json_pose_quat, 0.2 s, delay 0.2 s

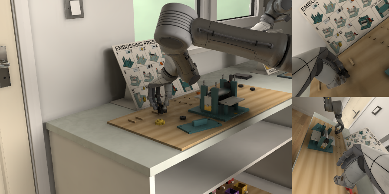R 566 -266 957, 0 0 -100, 50 87 0, 30, tips 15 28 134, 25 73 135, 6 74 135, -11 74 131. L 697 194 811, 0 -1 -100, -100 6 0, 14, tips 16 -36 134, 25 -67 135, 6 -67 136, -12 -62 132. Base. Camera -283 1229 1281, 69 -67 -29, -70 -71 -3
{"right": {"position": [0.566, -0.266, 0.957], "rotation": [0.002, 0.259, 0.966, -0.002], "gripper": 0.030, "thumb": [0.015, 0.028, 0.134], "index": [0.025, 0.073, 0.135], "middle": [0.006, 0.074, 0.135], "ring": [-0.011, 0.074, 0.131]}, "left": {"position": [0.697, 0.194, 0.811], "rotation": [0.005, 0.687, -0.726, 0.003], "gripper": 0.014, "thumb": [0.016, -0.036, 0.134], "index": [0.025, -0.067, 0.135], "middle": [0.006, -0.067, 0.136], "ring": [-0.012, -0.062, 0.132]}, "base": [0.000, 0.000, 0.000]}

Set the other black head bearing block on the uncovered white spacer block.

{"right": {"index": [0.025, 0.074, 0.135], "ring": [-0.011, 0.075, 0.131]}, "left": {"position": [0.682, 0.179, 0.879], "rotation": [0.019, 0.590, -0.807, -0.015], "gripper": 0.000, "thumb": [0.016, -0.048, 0.131], "index": [0.024, -0.060, 0.133], "middle": [0.006, -0.061, 0.134]}}
